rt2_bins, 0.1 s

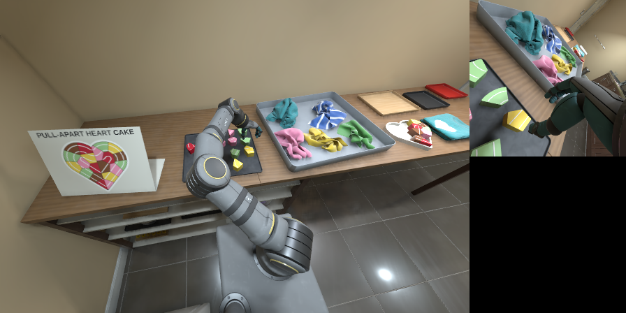R 539 -23 138, 1 0 -100, 11 -99 0, 53, tips 13 7 105, 17 73 106, 3 72 105. Base. Head -10 52. Camera 14 146 677, 61 -11 -79, -17 -98 0

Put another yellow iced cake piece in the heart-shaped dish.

0 128 128 118 128 128 128 88 128 128 128 128 128 128 128 128 128 128 128 128 128 128
